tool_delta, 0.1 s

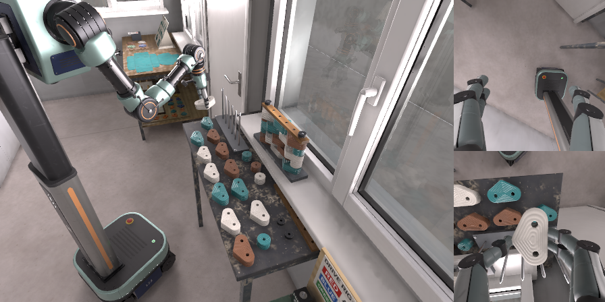R -104 600 1129, 13 99 11, -29 -7 96, 52, tips 0 -35 145, 12 34 146, -12 34 146. L -621 606 1414, 0 100 0, 78 0 -62, 126, tips 0 75 145, 12 -74 147, -12 -74 147. Base. Camera 782, 0 62 78, 100 0 0

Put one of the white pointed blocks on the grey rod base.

R491495492501499482485t500523494i500481496m500482496 L500500500500500500500 B500500500
